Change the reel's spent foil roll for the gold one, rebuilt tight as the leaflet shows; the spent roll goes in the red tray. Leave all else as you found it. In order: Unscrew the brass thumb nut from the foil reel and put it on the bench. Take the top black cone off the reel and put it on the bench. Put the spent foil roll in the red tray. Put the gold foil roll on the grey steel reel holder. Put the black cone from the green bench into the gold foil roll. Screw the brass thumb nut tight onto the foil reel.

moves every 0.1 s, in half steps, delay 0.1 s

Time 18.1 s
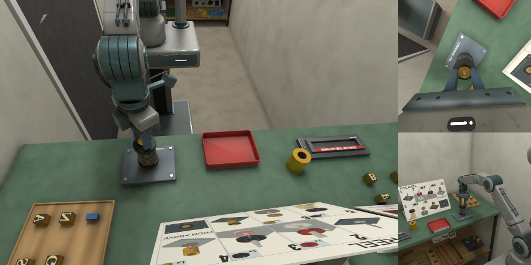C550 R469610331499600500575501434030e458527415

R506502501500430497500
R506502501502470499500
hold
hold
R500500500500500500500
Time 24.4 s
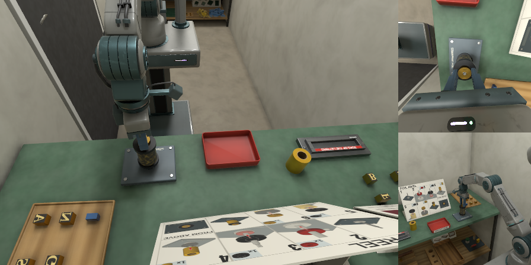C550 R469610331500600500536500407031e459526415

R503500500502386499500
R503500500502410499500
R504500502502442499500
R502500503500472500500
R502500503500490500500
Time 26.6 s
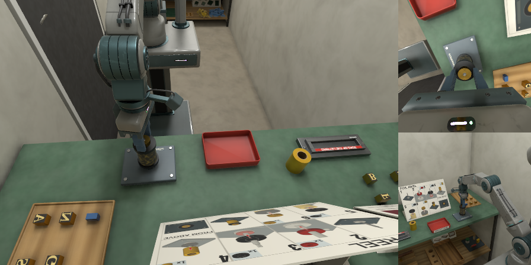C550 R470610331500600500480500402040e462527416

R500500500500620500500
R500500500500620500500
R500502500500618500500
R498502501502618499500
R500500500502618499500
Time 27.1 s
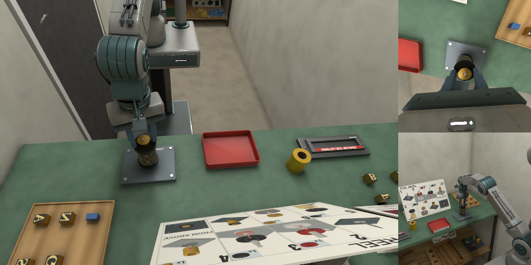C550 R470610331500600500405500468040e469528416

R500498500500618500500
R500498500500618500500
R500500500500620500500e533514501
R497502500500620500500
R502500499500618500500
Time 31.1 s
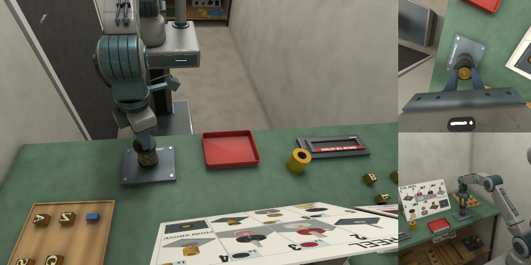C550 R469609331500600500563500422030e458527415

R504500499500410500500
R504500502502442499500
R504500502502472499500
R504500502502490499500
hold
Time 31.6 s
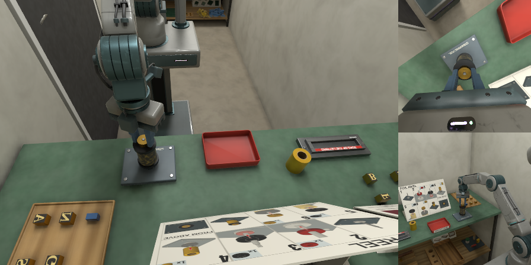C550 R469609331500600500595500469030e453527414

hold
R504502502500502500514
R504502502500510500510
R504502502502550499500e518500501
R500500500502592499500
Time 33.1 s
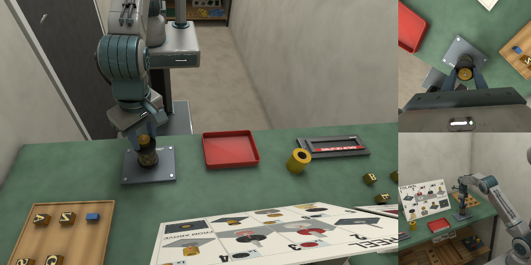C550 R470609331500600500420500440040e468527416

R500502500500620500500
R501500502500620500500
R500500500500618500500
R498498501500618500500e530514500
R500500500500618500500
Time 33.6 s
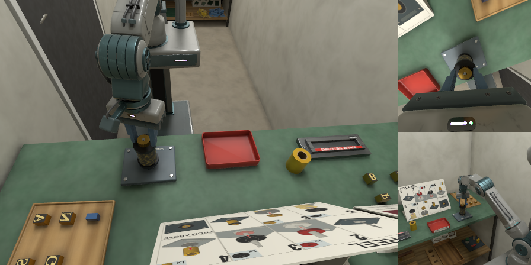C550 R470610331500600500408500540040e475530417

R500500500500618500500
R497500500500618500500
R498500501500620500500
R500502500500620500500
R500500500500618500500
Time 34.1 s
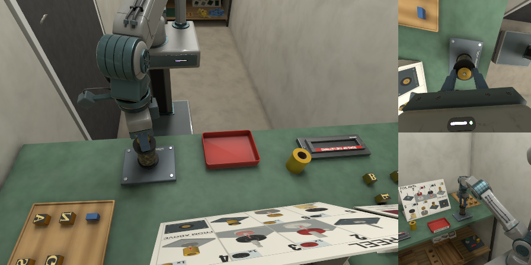C550 R470610331500600500478500598040e480533417

R498500501500618500500e527516500
R501500502500618500500
R503500500500618500500
R500502500500614500484
R499500498498588501500
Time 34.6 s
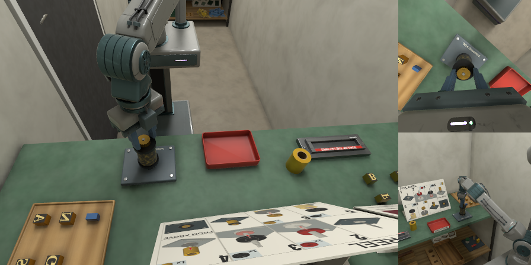C550 R470610331500600500573500569039e486537417

R501500502500550500500
R501500502500482500500
R501500502500420500500e491492502
R501500502500386500504
R503500500500380500500
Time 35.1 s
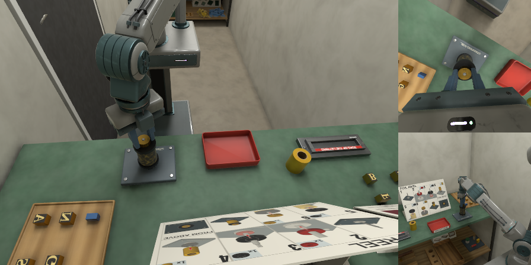C550 R470610331500600500570500571031e487537417

R503500500500380500500
R503500500500378500500
R503498500500378500500
R503498500502378499500e478486501
R503500500502380499500
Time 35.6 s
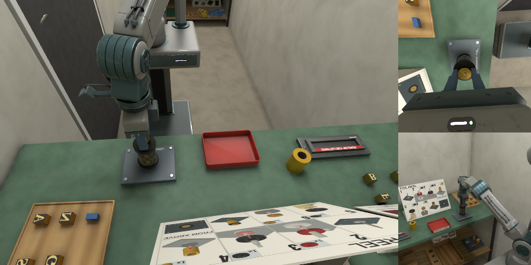C550 R470610331499600500474500597031e481533417

R503500500502380499500
R503500500500380500500
R503500500500378500500
R503500500502378499500
R503500500502380499500
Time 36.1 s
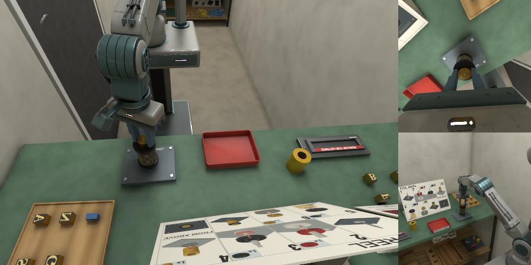C550 R470610331500600499403500526031e475529417

R503500500500380500500e479494498
R503500500500380500500
R503500500500380500500
R503500500500380500500
R503500500500380500500
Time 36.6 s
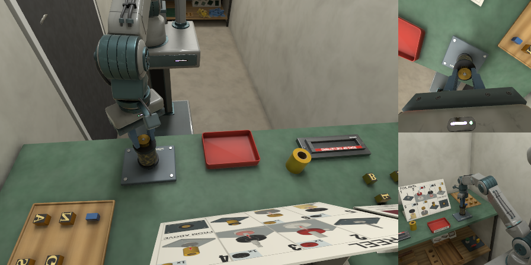C550 R469609331500600500429500429031e468528416

R503500500500380500500
R503500500502380499500
R503500500502380499500
R503500500502380499500e478498497
R503500500499380498500
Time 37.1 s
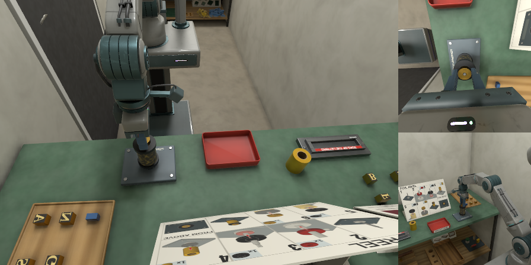C550 R469609331499600500526500403031e461527415

R503500500500382500500
R503500500502386499500
R503500500502412499500
R503500500500442497500
R503500500499470498500
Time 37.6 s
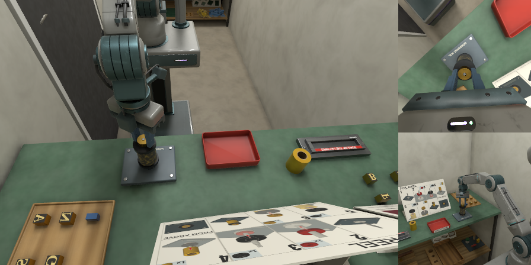C550 R469609331500600500593500464031e454527414

hold
hold
hold
R503500500500502500515
R503500500500510500509
R500500500500548500500
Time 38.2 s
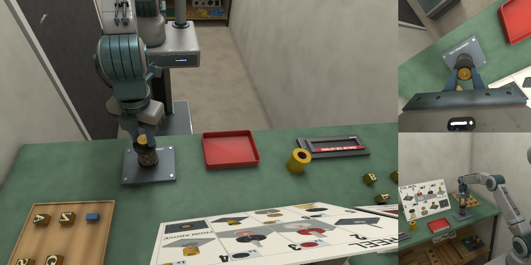C550 R470609331499600500595501469045e454527414

R497500500499590498500
R500500500499614498500
R500498500500618500500e532500503
R500498500500618500500
R500500500500618500500
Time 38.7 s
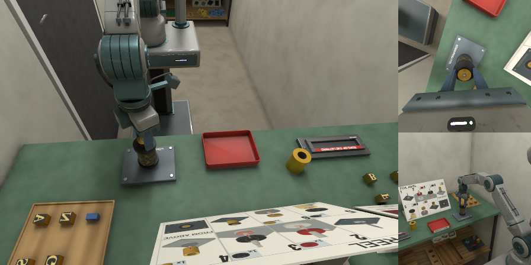C550 R470609331500600500542500409040e460526415

R500500500500618500500
R499500498500618500500
R500500500500618500500
R500500500500618500500
R500500500502618499500
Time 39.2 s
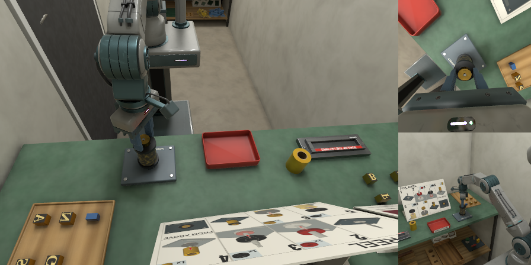C550 R470609331500600500452500412040e465527416

R500500500500618500500e531510502
R498500501500616500500
R501500502500616500500
R500500500500618500500
R498500501500618500500
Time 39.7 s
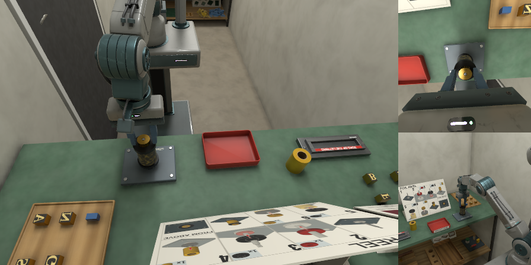C550 R470609331500600500400500507040e473529417

R501500502500618500500
R500500500500618500500e530514500
R500500500500618500500
R500500500500618500500
R498500501500618500500
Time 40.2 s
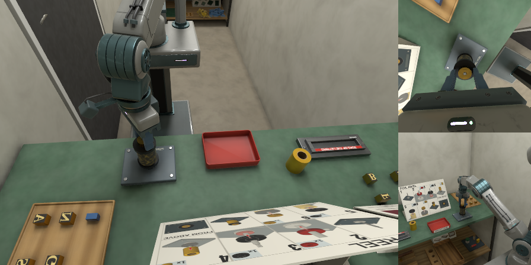C550 R470609331500600500446500584040e479532417

R499500498500618500500
R500500500500618500500
R500500500500616500500e526520498
R499500498500616500500
R502502499500612500484
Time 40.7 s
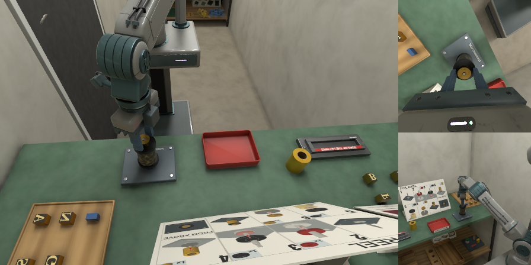C550 R470609331500600500554500584040e486537416

R500500500498588501500
R500500503500550500500
R501500504500482500500
R501500504500422500500
R500500503500388500504
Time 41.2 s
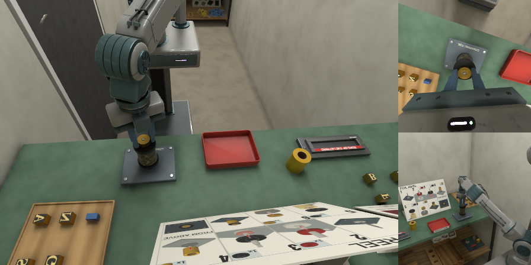C550 R470609331500600500581500559031e486537417

R500500503500380500500e481486501
R500500503500378500500
R498500501500380500500
R498500501500380500500
R498500501500380500500
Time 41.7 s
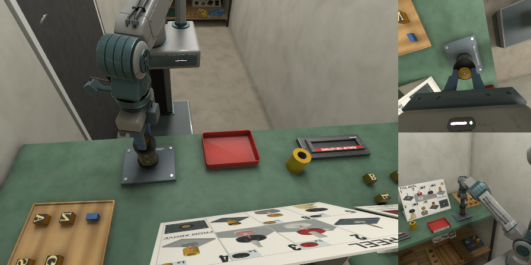C550 R470609331500600500501500600031e482534417

R500500500500382500500
R500500500500382500500
R500500500500382500500e482492499
R499500498500382500500
R500500497500382500500
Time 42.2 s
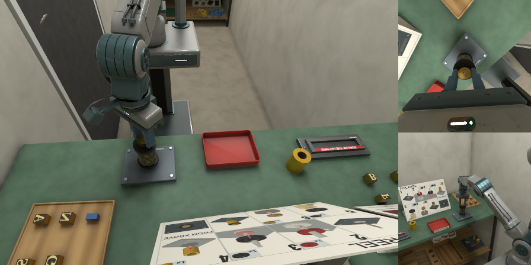C550 R470609332500600500409500542031e475530417

R500500497500382500500
R500500497500382500500
R502500496500382500500
R503500498500382500500
R503500498499382498500
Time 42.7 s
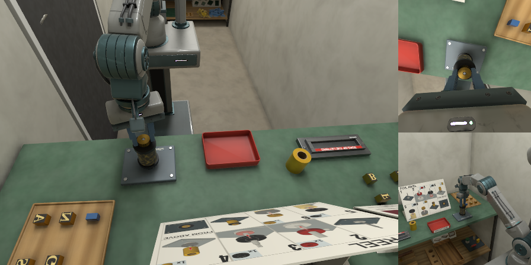C550 R469609332500600501412500453031e469528416

R503500498499382498500
R503500498499382498500e479496498
R503500498499382498500
R504500499499382498500
R503500500500382500500
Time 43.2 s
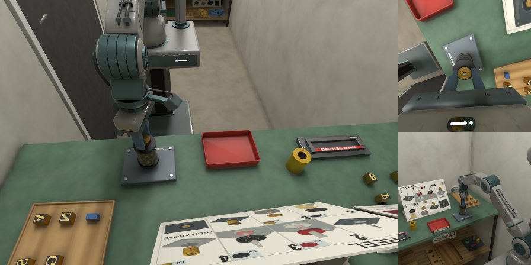C550 R469609331500600500506500400031e461527416

R503500500500382500500
R503498500502382499500
R504498502502386499500
R504496502502412499500
R502494503500442500500
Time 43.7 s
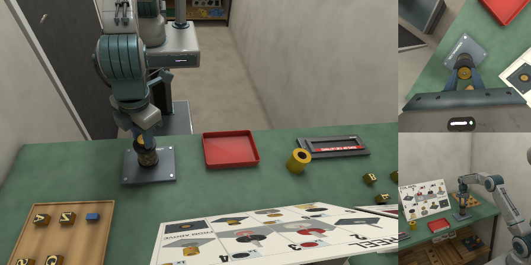C550 R469609331499600500588501452031e455527415

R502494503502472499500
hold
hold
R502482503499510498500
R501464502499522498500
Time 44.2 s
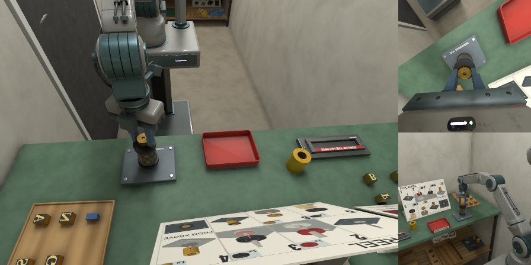C550 R469608331499600500595501469031e454527414

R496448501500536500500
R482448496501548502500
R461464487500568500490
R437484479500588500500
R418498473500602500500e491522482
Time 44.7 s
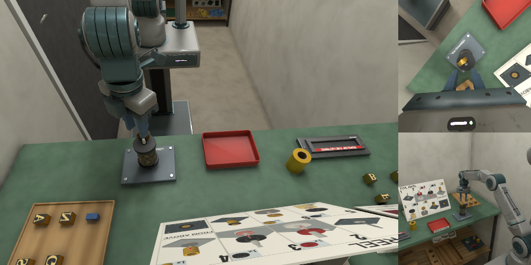C550 R466598330500600500579500439023e454525416

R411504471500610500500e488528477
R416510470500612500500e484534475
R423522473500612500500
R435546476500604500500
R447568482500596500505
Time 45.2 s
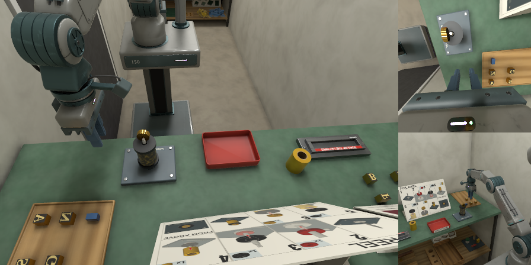C550 R445600323500600500496500400022e450532410

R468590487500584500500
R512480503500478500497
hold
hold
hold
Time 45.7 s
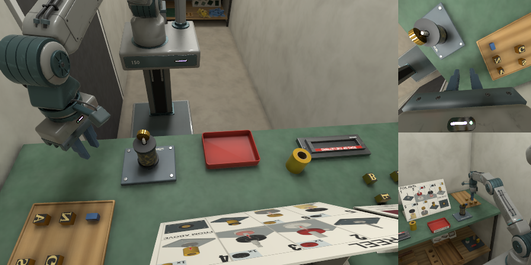C550 R442603321500600500471500404024e449535408

R498506497
R501498504500502500522
R502498509499512498500
R503500515498526497500
R505498526496544495500
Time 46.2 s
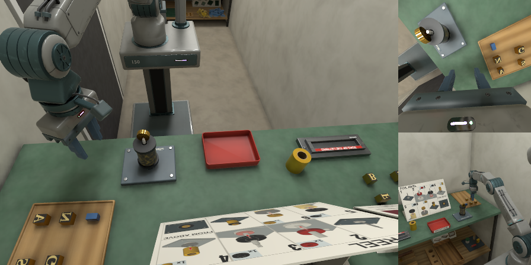C550 R441604322500600500469500405046e449534409

R505498534495556494500
R506500535494562492500
R507500537491566492500
R511496539488566491500
R515496541484562489500e527444557
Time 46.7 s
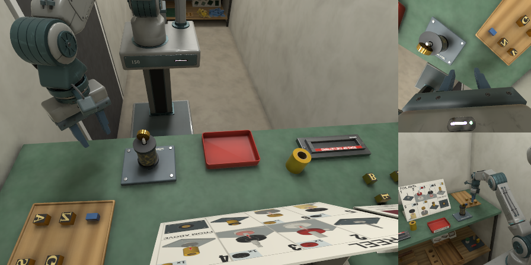C550 R443604330505600494428499430046e451523418

R521498542476560488500e528438569
R525502544469558488500
R530502545467556489500
R533504538463550487500
R539504526452532488500
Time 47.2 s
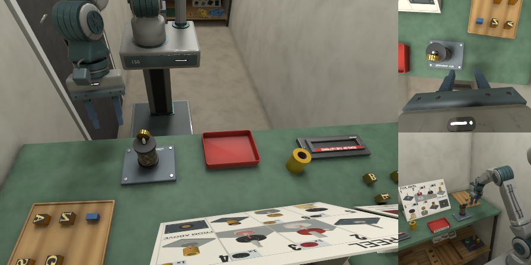C550 R448604341506595469403499477046e458507435

R536506518445514493500
R524504512455506496500
R515504507469502498500
R512502503474500499500
R515500504474500499500
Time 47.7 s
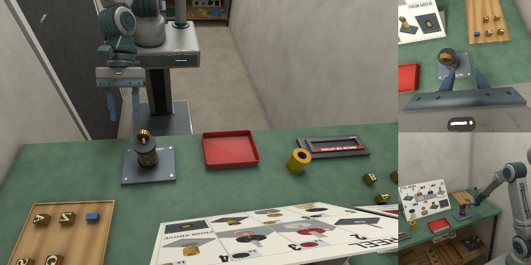C550 R456606345505575434400500493046e445500446

R517500503472500499500
R526504498462500498500e454520472
R534508495446502498500
R540506490435502496500
R536506488432504495500
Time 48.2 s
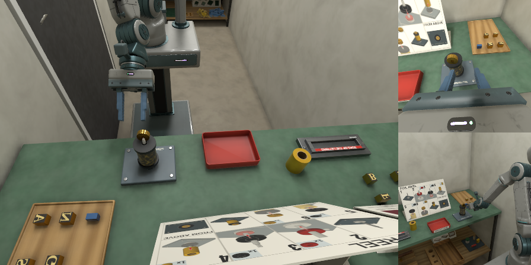C550 R461606345504553415400499494046e434504441

R531504485438504496500
R524504485447504499500
R516504488462504498500
R510504493474504499500
R505502496486502501500
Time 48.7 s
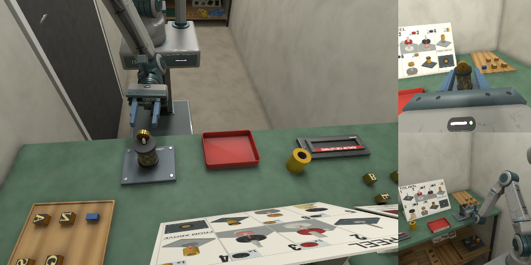C550 R468607342502507400400500498046e433523419

R503502498491500502500
hold
hold
hold
R502500486
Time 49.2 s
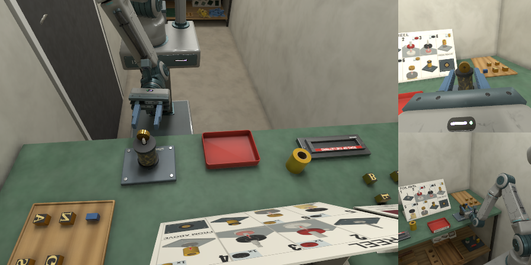C550 R469608342502500400400500498046e434527415

R503500473
R502500469
R499498476e493506498
R499498481
R498498484
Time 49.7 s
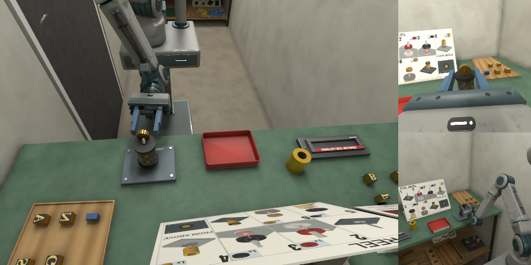C550 R469607336502500400400500498046e434529414

R501500487
hold
R500500497
hold
R500500500500500500474
hold
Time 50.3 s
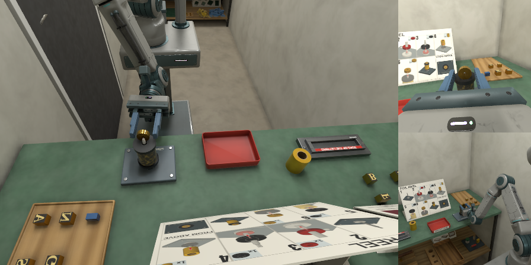C550 R469607334502500400400500498046e434529414

hold
hold
hold
hold
R498484504506500501500
R493470508514500499500
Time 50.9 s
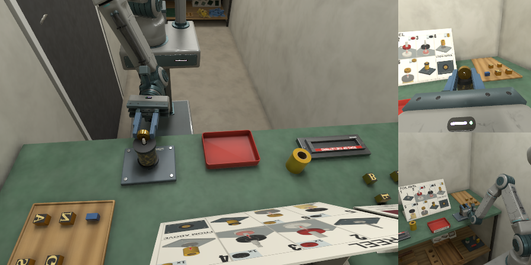C550 R469607334502500400400500498031e434529414

R482468506527500500500
R470480503540500500500
R460490502553500501500
R451494504558502502500
R448498501560502501500
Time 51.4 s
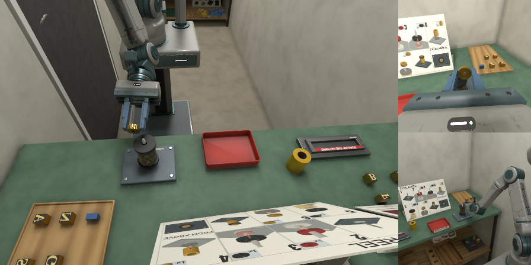C550 R462602335501531405400500498031e433513429

R452504498557500500500
R465506496546500498500
R479504495532500499500
R486506495523502501500
R485506493520502500500
